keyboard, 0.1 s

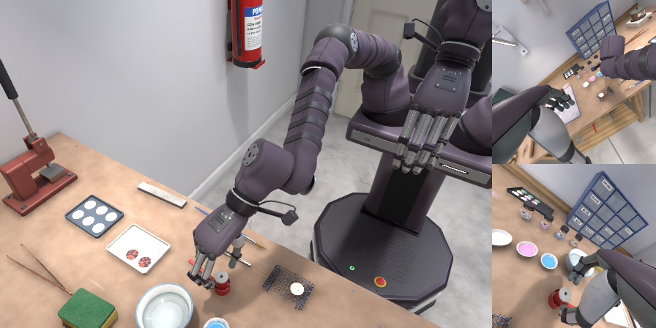R -52 656 401, -9 100 -4, -73 -9 -67, 45, tips 15 12 140, 24 72 141, 7 72 140, -9 32 70, -23 32 63. L 305 423 526, 0 100 0, 54 0 84, 114, tips 15 24 137, 21 -109 141, 4 -109 141, -13 -110 136, -28 -111 118. Camera 719, 0 67 74, 100 0 0

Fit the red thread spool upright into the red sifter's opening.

R> r12 w3
